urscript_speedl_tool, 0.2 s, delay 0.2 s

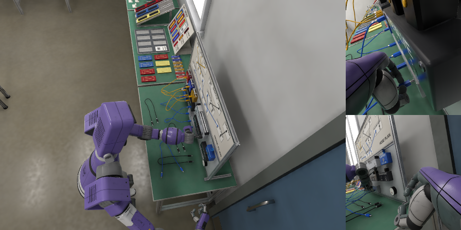R 268 1455 237, -26 50 82, 72 -47 51, 12, tips 18 28 106, 18 66 108, 6 43 74, -10 40 66. L 262 1522 760, 25 97 5, 17 1 -98, 0, tips 17 -39 106, 18 -59 108, 6 -45 63, -10 -43 56. Base. Camera 1576, 7 85 52, 100 -8 0

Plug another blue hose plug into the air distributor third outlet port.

speedl(in_tool([0.000, 0.000, 0.000, 0.00, 0.00, 0.00]), a=5) # right
rq_move(223) # right
set_thumb([0.000, 0.000, 0.000]) # right
set_index([0.000, 0.000, 0.000]) # right
set_middle([0.000, 0.000, 0.000]) # right
set_ring([0.000, 0.000, 0.000]) # right
speedl(in_tool([0.014, 0.004, 0.004, 0.02, 0.04, -0.01]), a=5) # left
rq_move(255) # left
set_thumb([0.000, 0.000, 0.000]) # left
set_index([0.000, 0.000, 0.000]) # left
set_middle([0.000, 0.000, 0.000]) # left
set_ring([0.000, 0.000, 0.000]) # left
set_base([0.000, 0.000, 0.00])
